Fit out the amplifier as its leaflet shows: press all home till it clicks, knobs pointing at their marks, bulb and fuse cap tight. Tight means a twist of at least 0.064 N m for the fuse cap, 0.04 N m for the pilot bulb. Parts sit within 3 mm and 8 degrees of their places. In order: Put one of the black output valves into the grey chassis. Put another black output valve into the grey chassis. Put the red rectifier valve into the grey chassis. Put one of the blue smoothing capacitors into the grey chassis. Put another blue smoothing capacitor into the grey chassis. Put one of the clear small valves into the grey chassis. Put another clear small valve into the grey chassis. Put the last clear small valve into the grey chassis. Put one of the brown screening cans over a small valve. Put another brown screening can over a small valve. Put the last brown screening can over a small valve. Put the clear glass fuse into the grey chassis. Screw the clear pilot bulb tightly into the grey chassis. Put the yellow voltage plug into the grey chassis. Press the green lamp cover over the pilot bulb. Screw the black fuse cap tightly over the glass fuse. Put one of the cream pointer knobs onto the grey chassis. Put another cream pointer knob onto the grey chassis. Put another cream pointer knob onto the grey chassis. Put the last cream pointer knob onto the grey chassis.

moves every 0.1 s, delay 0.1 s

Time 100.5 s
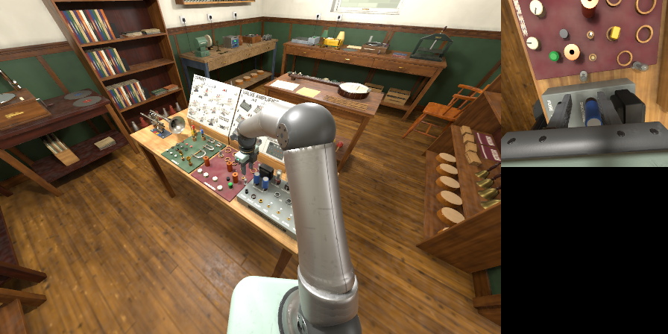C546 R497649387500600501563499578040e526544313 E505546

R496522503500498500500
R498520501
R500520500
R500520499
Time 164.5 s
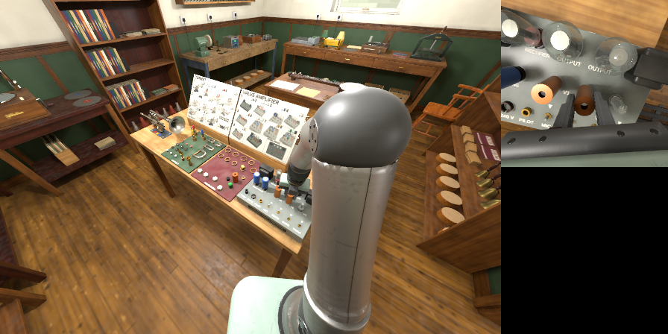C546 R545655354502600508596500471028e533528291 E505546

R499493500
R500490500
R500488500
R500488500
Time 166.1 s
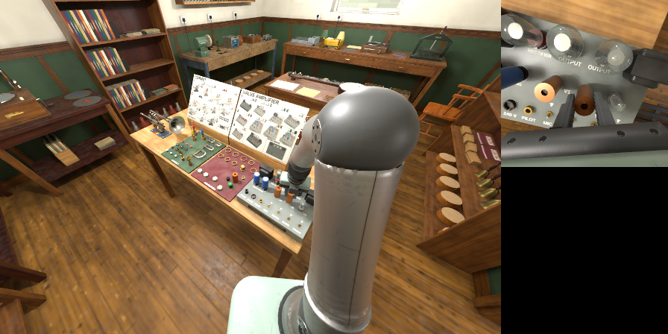C546 R545654354502600508596500471028e533528289 E505546

R500503500
hold
R500501500
hold
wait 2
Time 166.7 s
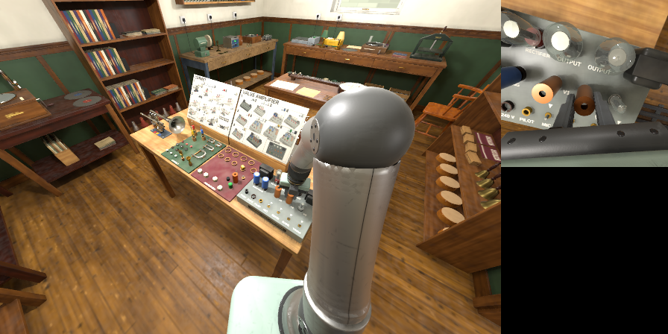C546 R545655354502600508596500471028e533528290 E505546

hold
R500501500
hold
R499501500501500499500
R499502500
hold
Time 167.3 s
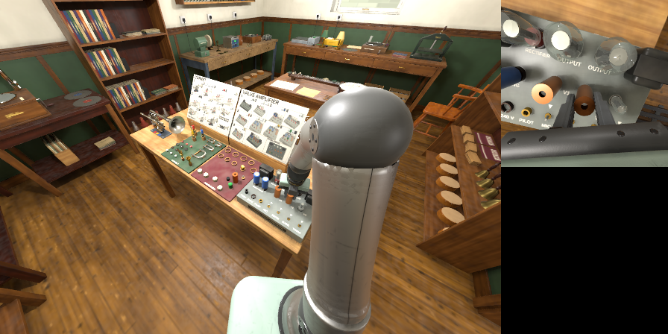C546 R545655354503600509596499471028e532528290 E505546

R500502500
hold
R501502500
hold
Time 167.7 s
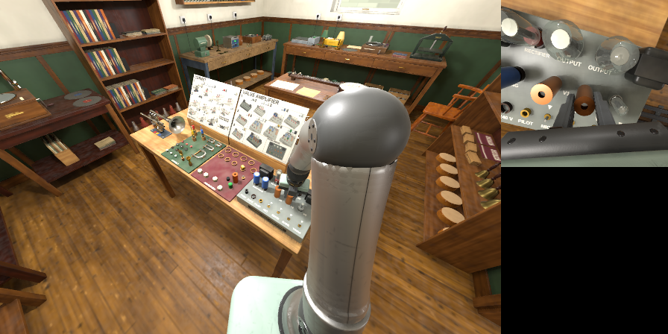C546 R545656354503600509596499471028e532528291 E505546

R500501500
hold
R499501500
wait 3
R500501500
hold
hold
R500502500
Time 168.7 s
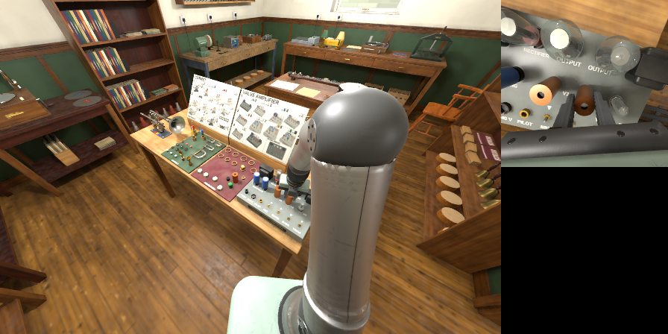C546 R545657354503600509596499471028e532529291 E505546

R501503500
hold
hold
R500503501
hold
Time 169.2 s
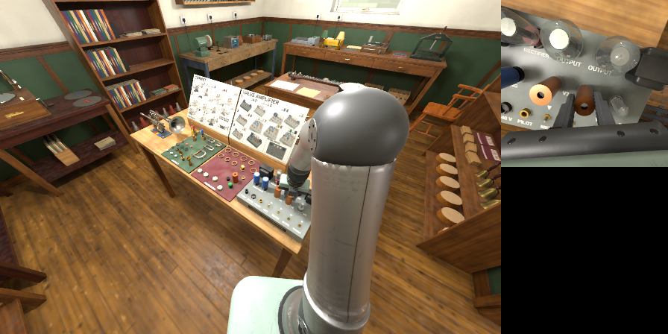C546 R545657354503600509596500471028e533529292 E505546

hold
R500504501
hold
hold
R500505501
hold
R500506500
hold
R500506501500500500500
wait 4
R500505500
R500504500
R500503500
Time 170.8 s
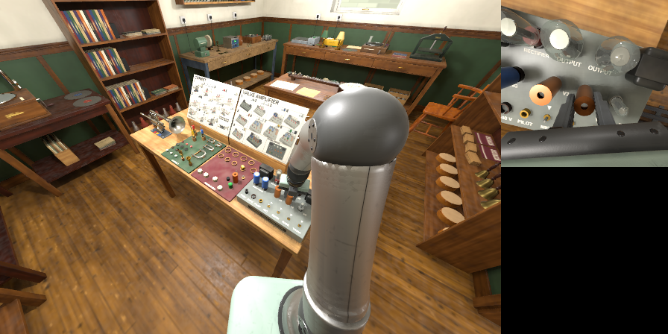C546 R545657354503600509596500471028e532529292 E505546

hold
R500502501
R500501501
R500500500
R500500500
hold
R500499501
hold
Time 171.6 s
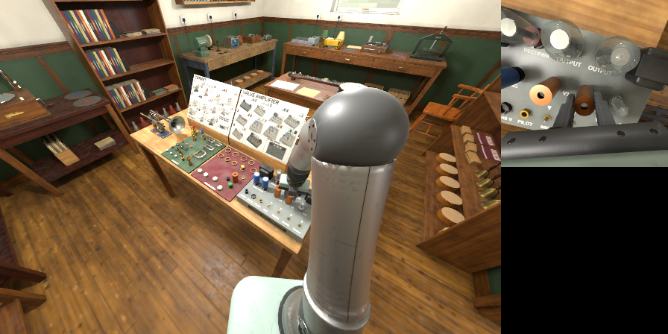C546 R545657354503600509596500471028e532529291 E505546

hold
R500500500
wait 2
R500499500
R500496500
R500492500
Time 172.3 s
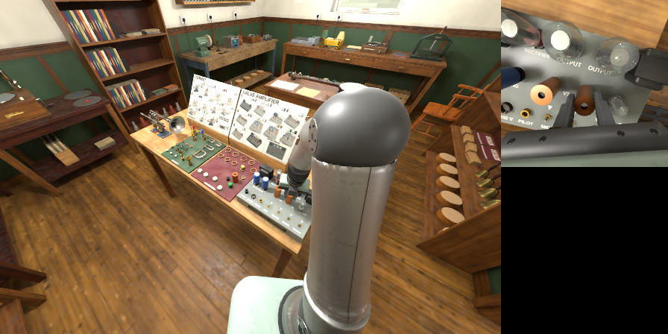C546 R545656354503600509596500471028e532528291 E505546

R500490500
R499487499
R499485500
R500484500
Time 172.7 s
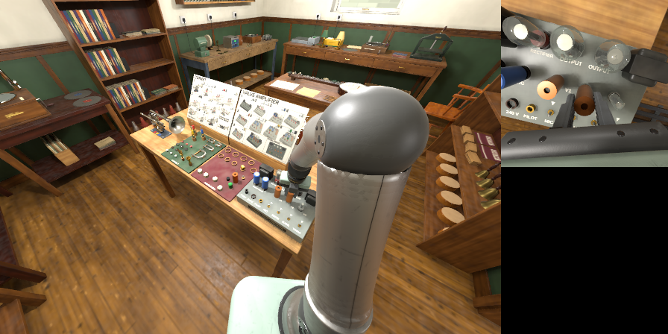C546 R545651354503600509596500471028e533527287 E505546

R500484500
R500484500
R500484501
R501485501500503500500
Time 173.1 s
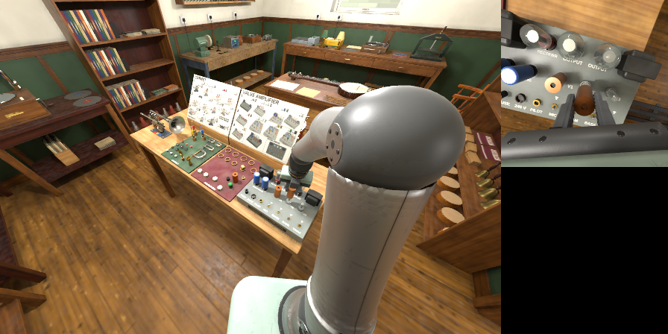C546 R545643354503600509596500471028e534525282 E505546

R501486500500506500500
R500488500500509500500
R500491500500511500500
R500496500500512500500
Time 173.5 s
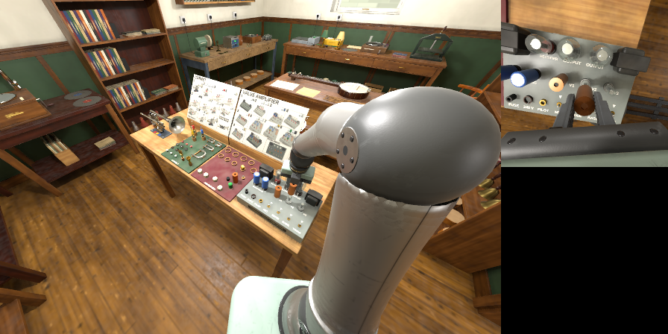C546 R545638355504600509592500461028e535524278 E505546

R500500499500511500500
R500505499500510500500
R500508499500510500500
R500508500500509500500
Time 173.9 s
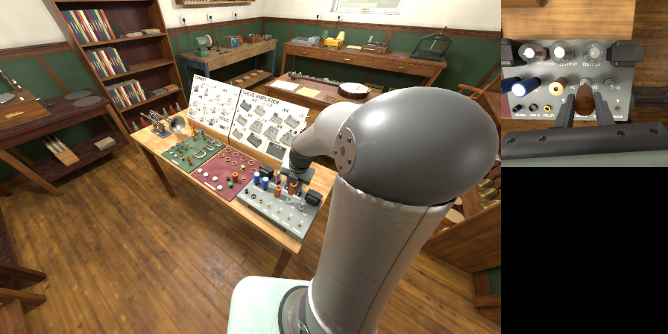C546 R545638354505600508584500446028e535524278 E505546

R500507500500507500500
R500505500500504500500
R500503500500502500500
R500501500500501500500
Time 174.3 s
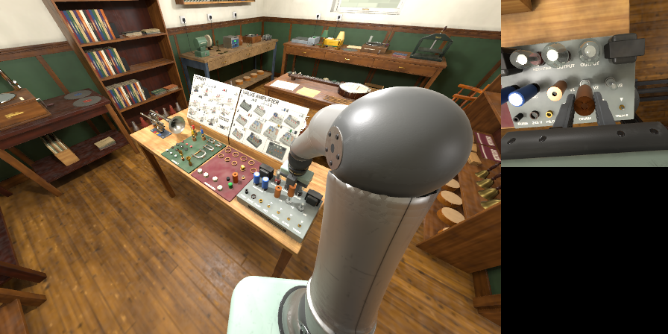C546 R545641354506600507579500439028e534524280 E505546

hold
hold
R500501500
hold
R501502500
